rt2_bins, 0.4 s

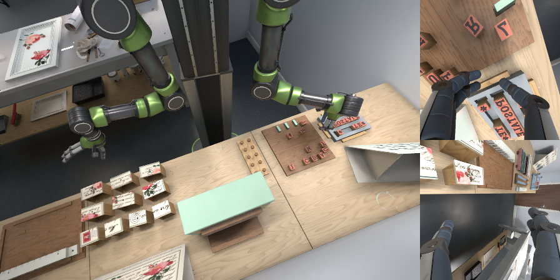R 218 -595 1083, 26 -72 -65, 22 -61 76, 126, tips 0 -75 146, 12 74 147, -12 74 147. L 178 554 921, 4 -3 -100, -92 40 -5, 31, tips 0 25 145, 12 -24 146, -12 -23 147. Base. Camera 611 -22 1799, -46 -2 -89, 15 98 -10

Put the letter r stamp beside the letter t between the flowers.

0 128 128 128 128 128 128 0 128 128 128 128 128 128 128 128 128 128 96 129 129 128 71 191 128 128 128 128 128 128 128 128 128 128 128 128
